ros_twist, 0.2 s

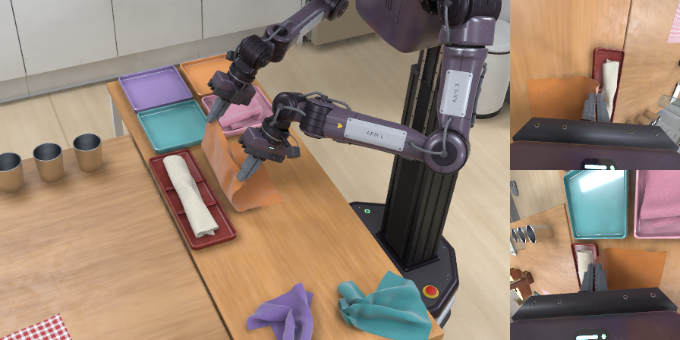R 487 -150 114, 55 -2 -84, -83 3 -55, 2. L 499 71 104, 54 -2 -84, 84 -4 54, 2. Base. Camera 1067 1300 1339, -33 -67 -67, -91 42 3

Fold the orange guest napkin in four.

right_twist: {linear: {x: -0.067, y: 0.003, z: -0.034}, angular: {x: 0.00, y: -0.03, z: -0.04}}
right_gripper: {position: 0.000}
left_twist: {linear: {x: -0.056, y: 0.000, z: -0.026}, angular: {x: 0.00, y: 0.12, z: -0.04}}
left_gripper: {position: 0.004}
cmd_vel: {linear: {x: 0.000, y: 0.000}, angular: {z: 0.00}}
